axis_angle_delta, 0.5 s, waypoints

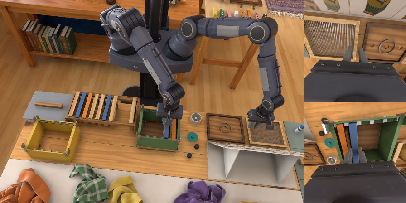R 485 116 148, 0 0 -100, 0 -100 0, 18. L 400 566 59, 0 0 -100, 0 -100 0, 21. Camera 1058 41 1122, -57 -1 -82, -9 99 6

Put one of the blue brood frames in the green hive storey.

right position: 0.3 0.1 -0.7; rotation: 0.02 -1.00 -0.01 2.3; gripper: 0.9
left position: 0.0 0.0 0.0; gripper: 3.1
